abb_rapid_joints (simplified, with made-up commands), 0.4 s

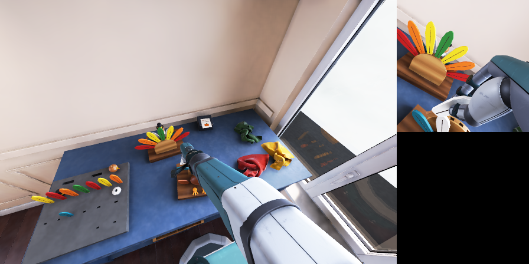R joints -93 18 117 -1 11, 11 561 287, -12 15 -98, 10 98 14, 2, tips 15 36 124, 21 52 126, 4 54 125. Torso joints 667. Base. Head 70 50. Camera -32 246 855, 22 60 -77, 94 -34 0
MoveAbsJ [-93.0,18.4,117.3,-1.3,11.0], v10, fine, tool0;
g_MoveTo 1.9;
Set_thumb [15.4,36.3,123.9];
Set_index [20.9,52.0,125.5];
Set_middle [4.0,54.4,124.9];
Set_torso [667.4];
Set_base [0.0,0.0,0.0];
Set_head [70.0,50.1];

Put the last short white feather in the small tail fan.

MoveAbsJ [-93.1,18.4,117.3,-1.3,11.0], v50, fine, tool0;
g_MoveTo 0.0;
Set_thumb [17.0,46.9,120.2];
Set_index [20.9,45.0,122.5];
Set_middle [4.2,51.8,123.3];
Set_base [18.9,0.0,0.1];
